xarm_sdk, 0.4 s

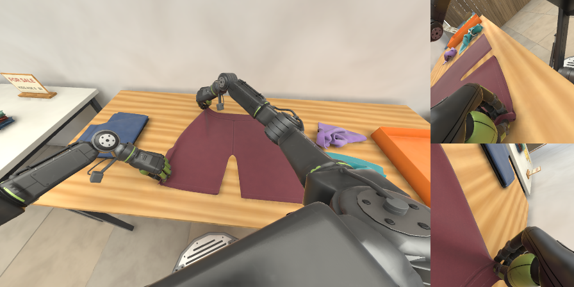R 711 -222 64, 39 -17 -90, 47 88 4, 0, tips 18 44 124, 21 58 127, 4 52 125, -12 47 122, -27 49 109. L 408 73 14, -2 -5 -100, 47 88 -6, 0, tips 17 -45 119, 21 -60 124, 4 -61 124, -12 -60 122, -28 -62 110. Base. Head -22 50. Camera 95 -29 528, 59 -24 -77, -38 -93 0
right.set_servo_cartesian([711.1, -221.6, 64.1, 177.7, 25.2, 151.0])
right.set_gripper_position(0)
right.move_thumb(17.6, 44.3, 123.5)
right.move_index(21.4, 57.8, 127.2)
right.move_middle(3.7, 52.2, 125.3)
right.move_ring(-12.1, 46.7, 121.7)
right.move_little(-27.1, 48.7, 109.1)
left.set_servo_cartesian([408.3, 73.3, 14.4, -176.6, 0.3, 152.0])
left.set_gripper_position(1)
left.move_thumb(17.0, -45.2, 119.3)
left.move_index(21.1, -60.0, 124.4)
left.move_middle(4.1, -60.6, 123.8)
left.move_ring(-12.2, -59.9, 122.0)
left.move_little(-27.6, -61.5, 109.6)
base.move(0.0, 0.0, 0.0)
head.move(-22.1, 50.0)

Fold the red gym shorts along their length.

right.set_servo_cartesian([711.4, -221.8, 64.0, 177.7, 25.2, 151.0])
right.move_thumb(16.5, 57.1, 118.5)
right.move_index(20.1, 44.2, 122.6)
right.move_middle(3.9, 48.9, 123.8)
right.move_ring(-12.1, 46.6, 121.7)
right.move_little(-27.0, 48.7, 109.1)
left.set_servo_cartesian([405.1, 69.6, 11.4, -175.5, 0.3, 152.0])
left.set_gripper_position(0)
left.move_thumb(19.1, -62.8, 111.3)
left.move_index(20.6, -44.3, 119.5)
left.move_middle(3.9, -52.6, 121.9)
left.move_ring(-12.2, -56.2, 122.0)
left.move_little(-27.7, -58.3, 109.6)
base.move(0.0, 0.1, 0.0)
